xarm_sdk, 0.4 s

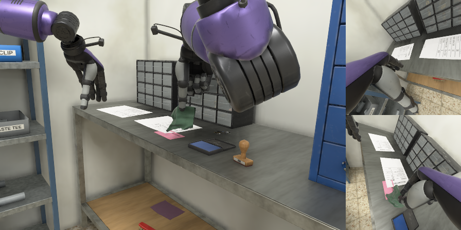R 658 -429 1023, -10 10 -99, 99 -5 -11, 0, tips 27 70 215, 29 96 217, 12 79 110, -17 75 98, -39 73 89. L 764 -24 1010, 0 0 -100, -100 0 0, 168, tips 26 19 216, 37 -182 218, 7 -183 219, -22 -184 213, -49 -181 180. Camera -349 -502 1207, 97 11 -22, 11 -99 1
right.set_servo_cartesian([658.1, -428.8, 1022.6, -173.7, -5.3, 86.5])
right.set_gripper_position(0)
right.move_thumb(27.1, 70.3, 215.4)
right.move_index(28.7, 95.6, 217.0)
right.move_middle(11.6, 78.6, 110.1)
right.move_ring(-17.4, 75.0, 97.8)
right.move_little(-39.0, 72.7, 89.0)
left.set_servo_cartesian([764.2, -23.8, 1009.8, -179.9, -0.1, -90.0])
left.set_gripper_position(850)
left.move_thumb(26.4, 18.6, 216.2)
left.move_index(36.8, -182.5, 218.3)
left.move_middle(7.0, -183.1, 219.2)
left.move_ring(-21.9, -183.9, 212.8)
left.move_little(-49.0, -180.8, 180.0)

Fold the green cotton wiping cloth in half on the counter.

right.set_servo_cartesian([670.6, -435.8, 1021.3, -174.5, -6.2, 96.4])
right.move_thumb(28.4, 84.6, 210.3)
right.move_index(31.1, 82.1, 211.7)
right.move_middle(11.3, 78.6, 110.4)
right.move_ring(-17.5, 75.2, 98.1)
right.move_little(-38.2, 72.9, 89.8)
left.set_servo_cartesian([764.6, -23.7, 1009.6, -180.0, 0.0, -90.0])
